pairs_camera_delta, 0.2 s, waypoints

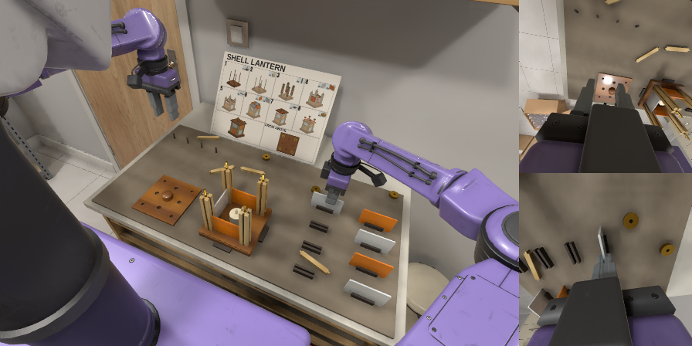R 202 71 729, -3 70 71, 41 -64 65, 2. L -260 -168 727, -4 70 71, 92 31 -26, 40. Base. Camera 626, 3 -70 -71

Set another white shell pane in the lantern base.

R: position x=+0 y=-2 z=-1 rotation rx=+0.1 ry=-0.4 rz=-0.1 grip=-2 | L: position x=+0 y=+0 z=+0 rotation rx=+0.1 ry=+0.1 rz=+0.3 | base forward=+0 left=+0 turn_left=+0.0
